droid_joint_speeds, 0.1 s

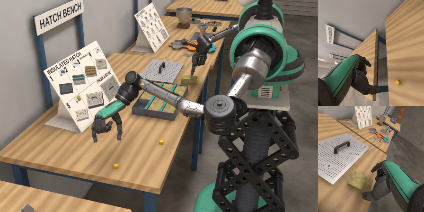R joints 15 79 -38 136 30 -102 140, 344 -360 83, 20 2 -98, 11 -99 0, 48, tips 15 3 125, 15 90 126, 6 44 74, -10 40 66, -22 39 59. L joints 34 65 -32 104 25 -87 50, 498 468 139, -13 33 -94, -85 -51 -7, 44, tips 15 -6 124, 15 -87 126, 6 -44 74, -10 -40 66, -21 -39 59. Torso joints 305. Base. Camera 61 1415 831, 22 -85 -48, -96 -26 1

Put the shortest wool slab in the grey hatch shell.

[0.00, 0.00, 0.00, 0.00, 0.00, 0.00, 0.00, 0.49, 0.000, 0.000, 0.000, 0.000, 0.000, 0.000, 0.000, 0.000, 0.000, 0.000, 0.000, 0.000, 0.000, 0.000, 0.000, -0.01, 0.01, 0.01, -0.01, 0.01, 0.02, 0.00, 0.54, 0.000, 0.000, 0.000, 0.000, 0.000, 0.000, 0.000, 0.000, 0.000, 0.000, 0.000, 0.000, 0.000, 0.000, 0.000, 0.000, 0.000, 0.000, 0.00]
